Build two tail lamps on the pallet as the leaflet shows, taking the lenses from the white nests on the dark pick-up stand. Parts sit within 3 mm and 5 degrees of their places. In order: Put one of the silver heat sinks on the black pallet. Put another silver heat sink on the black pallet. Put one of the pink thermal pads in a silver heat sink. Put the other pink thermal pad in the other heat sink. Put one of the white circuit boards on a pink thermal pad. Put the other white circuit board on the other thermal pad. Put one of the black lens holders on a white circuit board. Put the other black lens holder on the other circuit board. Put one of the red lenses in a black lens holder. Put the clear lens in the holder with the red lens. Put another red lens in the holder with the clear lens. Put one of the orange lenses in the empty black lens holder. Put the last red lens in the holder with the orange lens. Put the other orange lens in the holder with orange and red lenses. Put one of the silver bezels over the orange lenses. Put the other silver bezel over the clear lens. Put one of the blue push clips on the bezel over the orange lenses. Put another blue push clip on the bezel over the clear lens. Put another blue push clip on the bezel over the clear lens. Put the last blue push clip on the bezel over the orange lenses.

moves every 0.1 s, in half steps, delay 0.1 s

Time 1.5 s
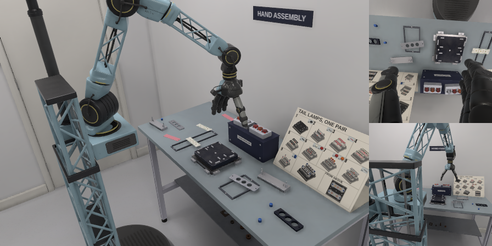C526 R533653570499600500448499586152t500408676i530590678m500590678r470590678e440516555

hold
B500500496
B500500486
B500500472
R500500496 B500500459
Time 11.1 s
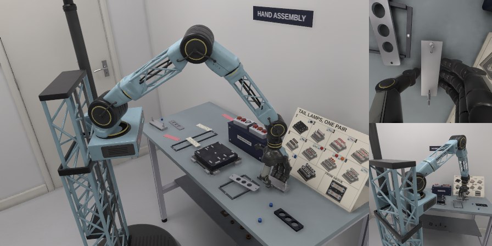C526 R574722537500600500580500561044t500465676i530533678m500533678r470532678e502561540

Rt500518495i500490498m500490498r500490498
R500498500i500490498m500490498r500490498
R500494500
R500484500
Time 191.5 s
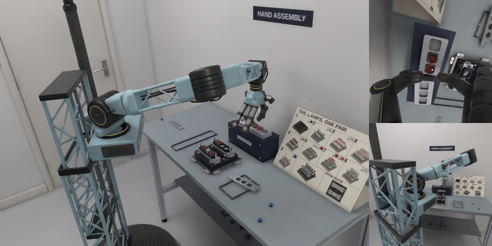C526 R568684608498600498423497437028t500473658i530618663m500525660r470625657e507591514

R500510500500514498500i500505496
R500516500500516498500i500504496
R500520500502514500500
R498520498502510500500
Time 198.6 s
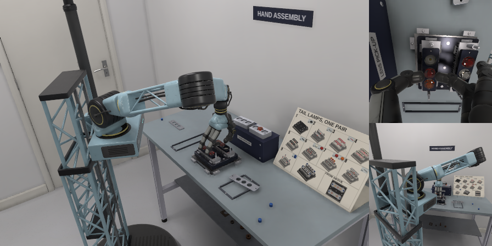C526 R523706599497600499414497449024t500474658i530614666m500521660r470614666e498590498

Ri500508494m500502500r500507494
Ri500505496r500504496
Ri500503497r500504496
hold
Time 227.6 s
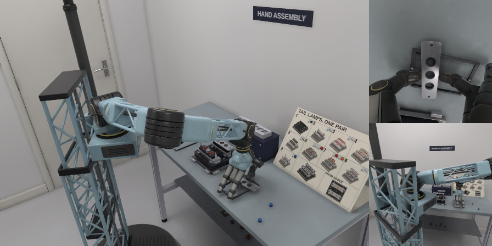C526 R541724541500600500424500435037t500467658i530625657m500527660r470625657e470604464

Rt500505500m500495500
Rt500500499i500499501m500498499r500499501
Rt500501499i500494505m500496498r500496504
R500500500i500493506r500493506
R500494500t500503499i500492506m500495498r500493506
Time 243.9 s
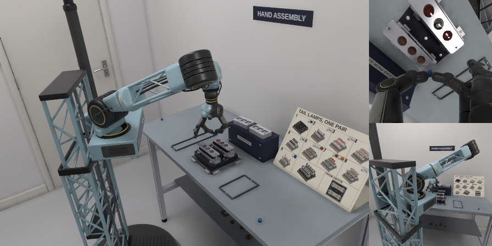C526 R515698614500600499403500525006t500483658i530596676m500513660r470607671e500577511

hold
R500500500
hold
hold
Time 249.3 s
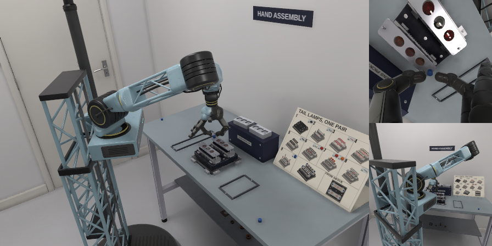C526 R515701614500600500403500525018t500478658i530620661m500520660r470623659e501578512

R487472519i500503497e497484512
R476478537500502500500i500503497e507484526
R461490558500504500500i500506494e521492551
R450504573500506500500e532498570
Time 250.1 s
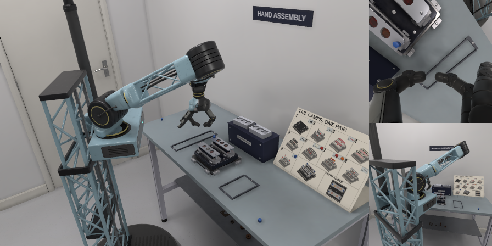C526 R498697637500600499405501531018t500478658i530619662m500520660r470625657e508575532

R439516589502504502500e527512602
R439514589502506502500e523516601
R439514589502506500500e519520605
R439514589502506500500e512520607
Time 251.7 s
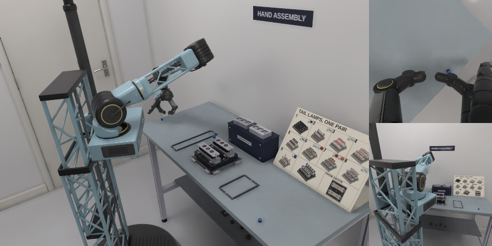C526 R445710714500600499412501547018t500478658i530619662m500520660r470625657e505593623

R457522564502504500500
R470524544
R483518525
R493512512
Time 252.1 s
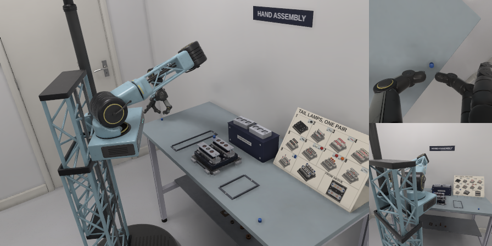C526 R436716726500600499413501549018t500478658i530619662m500520660r470625657e497599638

R498506502
hold
hold
hold
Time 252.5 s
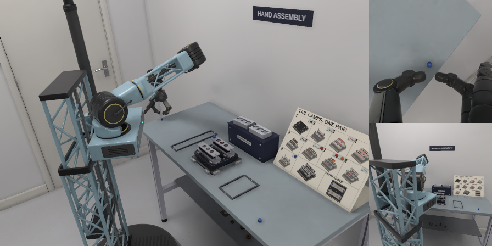C526 R435717727500600500413500549018t500478658i530619662m500520660r470625657e496600640

hold
R498504494
R497508490
R497516488
R497522490e506516498
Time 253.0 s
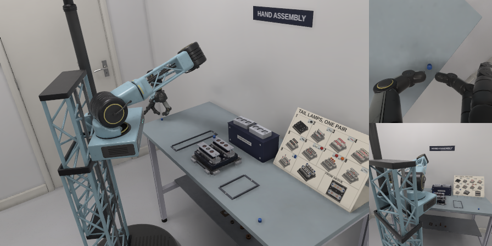C526 R435718726500600500413500549018t500478658i530619662m500520660r470625657e496600640

R498526494
R500524498
R500518500
R500512500
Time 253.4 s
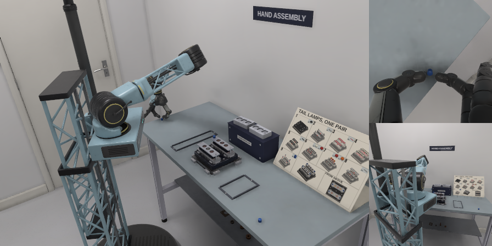C526 R435723725500600500413500549018t500478658i530619662m500520660r470625657e497603640

hold
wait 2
Rt500504500m500496500
Rt500505500m500495500
Rt500505500m500495500
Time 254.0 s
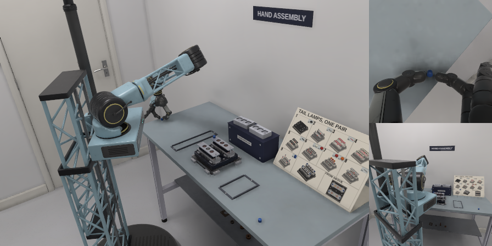C526 R435724725500600500413500549017t500479658i530619662m500519660r470625657e497604640

Rt500504500m500494500
Rt500504500m500495500
Rt500504499m500494499
Rt500500498i500505495m500498498r500499501
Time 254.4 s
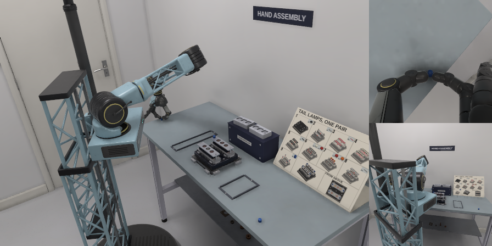C526 R435724725500600500413500549006t500484659i530619662m500513661r470625657e497604640

Rt500501498i500503498m500496497r500495505
R500502500i500501499r500493506
R500504500i500499500m500497499r500493505
Ri500498502r500495504
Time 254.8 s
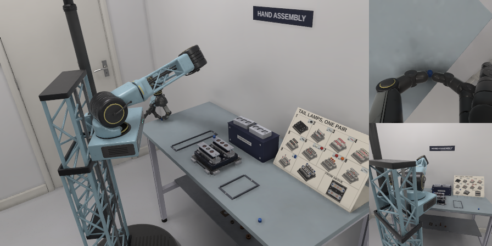C526 R435724725500600500413500549006t500483658i530620661m500513660r470621660e497604640

R500504498i500494504r500494504
R500502498i500493505r500494504
R500496500i500495503
R500486500i500497502
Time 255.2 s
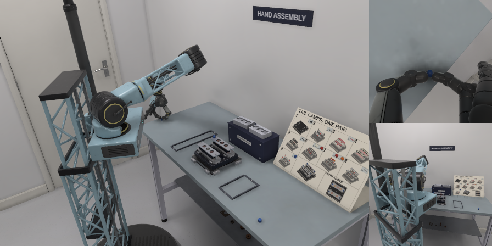C526 R435724725500600500413500549006t500483658i530613666m500513660r470612666e497604640

R500474500
R500464498e505484488
R500458498
R500460498
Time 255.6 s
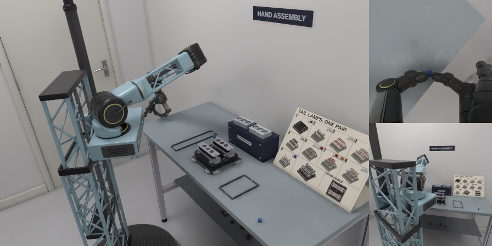C526 R435719725500600500413500549006t500483658i530611667m500513660r470611667e497601639

R498470500
R498484500
R500494500
hold
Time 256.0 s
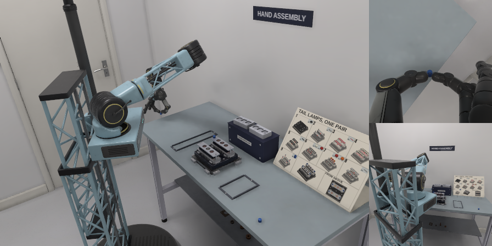C526 R435713725500600500413500549006t500483658i530611667m500513660r470611667e497597638

hold
R505494490t500503498i500497502m500495497r500497502
R511490477i500492505r500493504
R522482453t500504498i500492505m500494497r500492505e524484457
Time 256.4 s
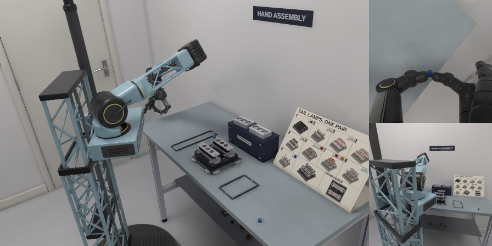C526 R435712723500600500413500549006t500483658i530610668m500512660r470610668e497596637

R532480434i500492505r500492505e533478438
R540480416i500493504r500493504e536470422
R545482404r500492504e537466408
R549484396e535468402
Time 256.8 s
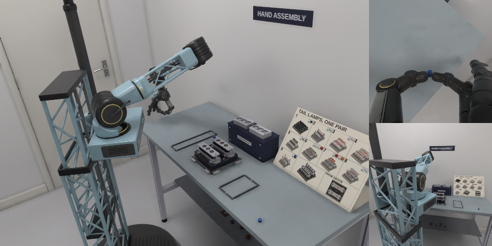C526 R443708708500600500413500549006t500483658i530600674m500512660r470600674e503591625

R549486396i500497501r500496502e531468397
R549486396e528470395
R549488396e522472393
R549488398i500498501e516472393
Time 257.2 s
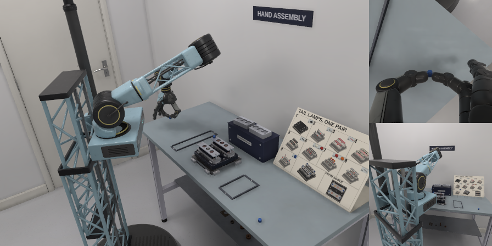C526 R454705686500600501413500549006t500483658i530596676m500512660r470595676e511584602

R549488398e510472388
R549486398e504472386
R549486396e498474384
R549486396e492474381
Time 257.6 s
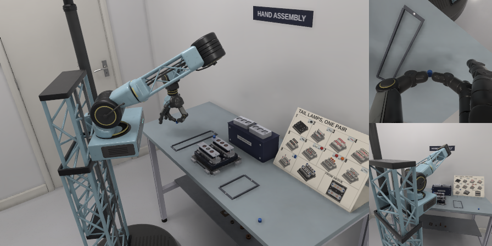C526 R465702665500600501413500549006t500483658i530595676m500512660r470595676e513578578

R547488396e484476383
R547488396e476476383
R549488398e470478380
R549488398498502500500e464480382
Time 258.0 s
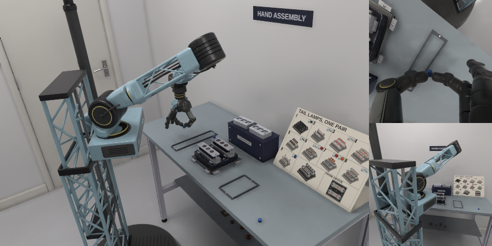C526 R474700645500600501413500549006t500483658i530595677m500512660r470595676e510572551

R549488396e456482384
R549486398e450482387
R547486398e444484391
R545492404e445490403
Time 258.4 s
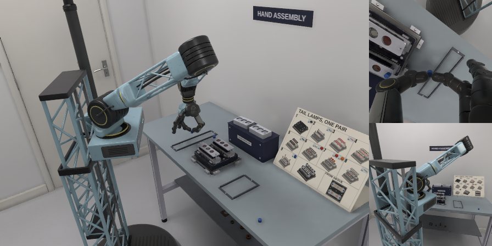C526 R487697621500600501413499549006t500483658i530595677m500512660r470595676e501568524

R540498416e452496419
R531508438e467500444
R520516459e483506471
R509516480e499508490
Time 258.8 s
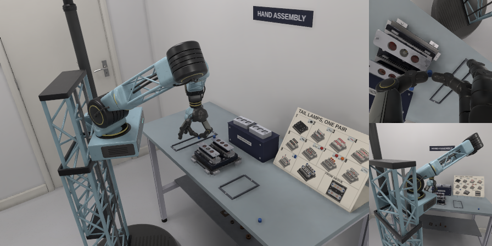C526 R495697605500600501413499549006t500483658i530595677m500512660r470595676e491567506

R504512494
R500508498
R500504500
hold
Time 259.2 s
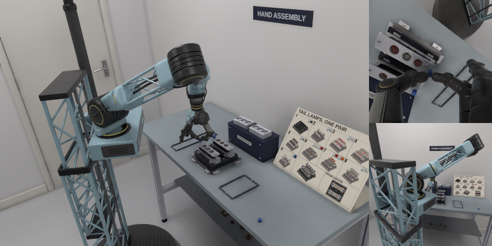C526 R496699603500600500413500550006t500483658i530595677m500512660r470595676e491569504

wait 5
R500502498
R500504498
R500504500
R500506500
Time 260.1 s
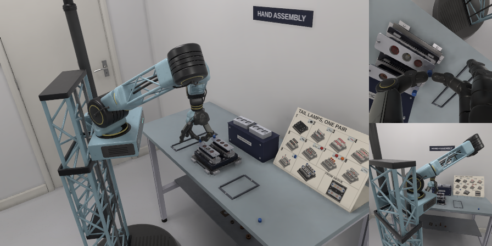C526 R496700603500600500413500550006t500483658i530595677m500512660r470595676e492569504

R500506500
R500506500
R500506500
hold
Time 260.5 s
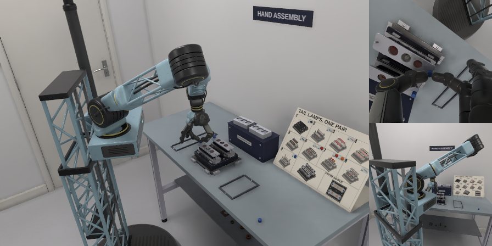C526 R496701603500600500413500550006t500483658i530595677m500512660r470595676e492570505

hold
hold
R500504500
R500508500
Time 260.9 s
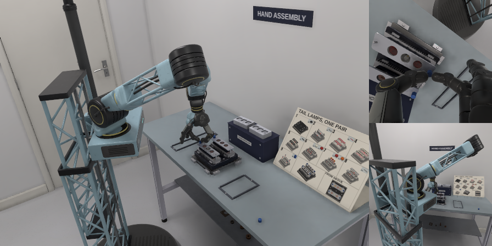C526 R496702603500600500413500550006t500483658i530595677m500512660r470595676e492570505

R500510500
R500514500
R500516500
R500518500t500503499i500503498m500495499r500503499
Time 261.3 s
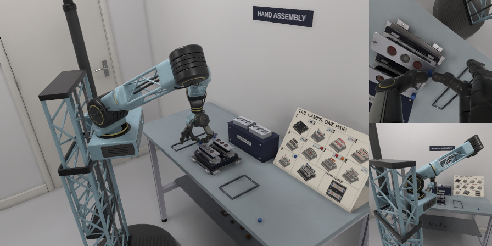C526 R496703603500600500413500550006t500483657i530595677m500513659r470595676e493571505

Ri500506497m500494499r500505498
R500514500i500506497r500505497
R500506500i500505497r500504498
R500498500e498502498
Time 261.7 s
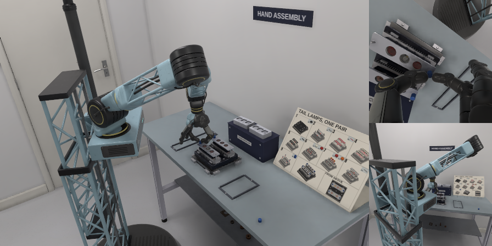C526 R496703603500600500413500550007t500483656i530598675m500513658r470599675e493571505

R500492500i500503499r500503499e496500496
R500490500
hold
hold
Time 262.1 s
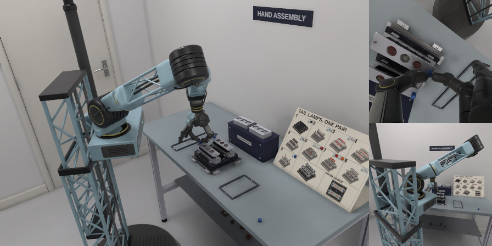C526 R496702603500600500413500550006t500482658i530604672m500512660r470603672e492570505

Rt500505497i500499500m500495497r500500499
Ri500498501m500494497r500499500
Ri500496502r500496502
Ri500495503r500494503
hold
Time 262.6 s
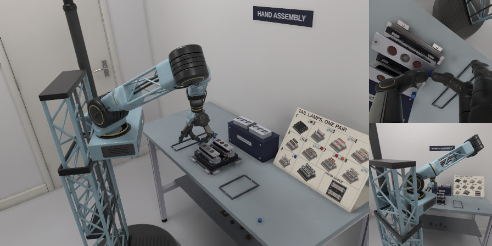C526 R496702603500600500413500550006t500482658i530601674m500512660r470601673e492570505

Ri500496501r500495502
Rt500504498i500499500m500495498r500498501
R500502500t500501499i500501499m500498499r500501500
R500504500t500499500i500503499m500501500r500503499
Rr500502499
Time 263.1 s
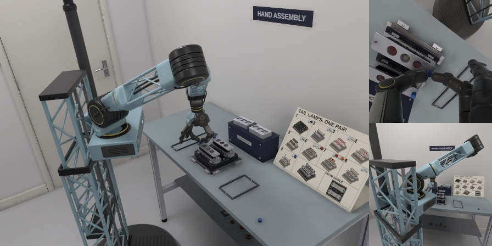C526 R496702603500600500413500550006t500482658i530597675m500512660r470597675e492570505

Rt500498500m500501500
Rt500497500i500506497m500504500r500506497
Rt500495500i500515491m500507500r500516491
Rt500497500i500516490r500516490
Ri500515489r500514490
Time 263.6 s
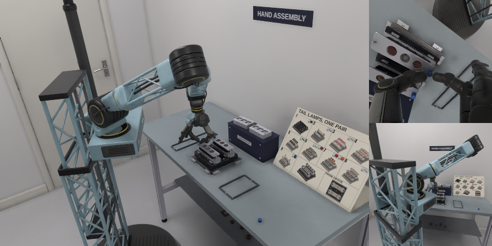C526 R496702603500600500413500550013t500479658i530605671m500516660r470605671e493570505

Ri500511491r500511491
Ri500508493r500509493
Ri500505496r500506495
R500496500t500501500i500503498
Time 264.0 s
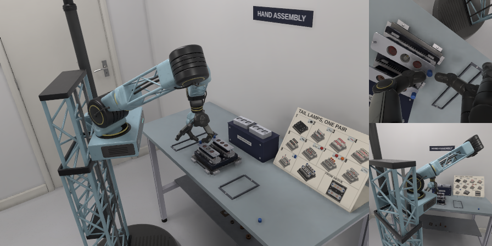C526 R496702603500600500413500550018t500478658i530621659m500519660r470621660e493570505

R500488500r500501499
R500478498
R500472494
R507472480e473486477
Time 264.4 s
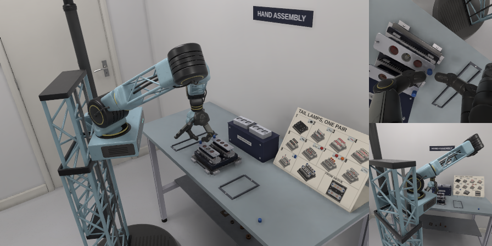C526 R496700603500600500413500550018t500478658i530625657m500519660r470624657e491568504

R516478463e464492462
R525490439e455498448
R530502421e447502437
R535510408e443508433
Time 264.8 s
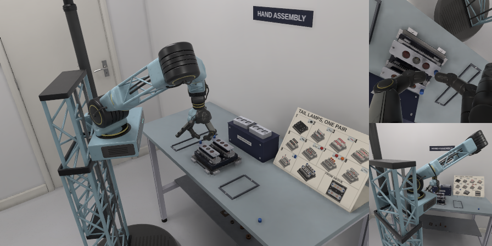C526 R499695595500600500413500550017t500478658i530625657m500519660r470624657e483566496

R537514402e443512435
R539514402498500500500e443512439
R539514402e445512445
R539514402e447514449
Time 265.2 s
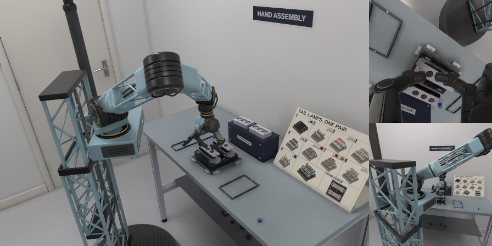C526 R507698575500600501413499549017t500478658i530625657m500519660r470624657e471569482

R539514400e448514453
R539516402e452514459
R537514402e456516464
R537514402e458518466
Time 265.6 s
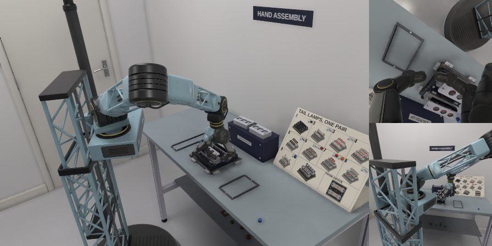C526 R516701554499600501413499549017t500478658i530624657m500519660r470624657e460572471

R539514402e464520470
R539514402e465520472
R539514402e469522474
R539514402e473524477
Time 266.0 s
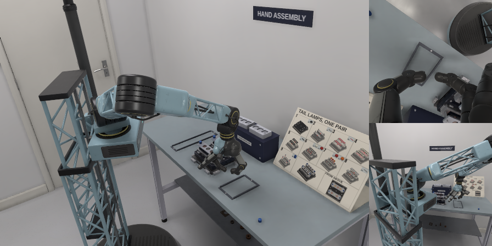C526 R524704535499600501413499549017t500478658i530624657m500519660r470624657e451577464

R539514402e479524479
R539514402e481524481
R537516402e485526483
R539514402e487528483
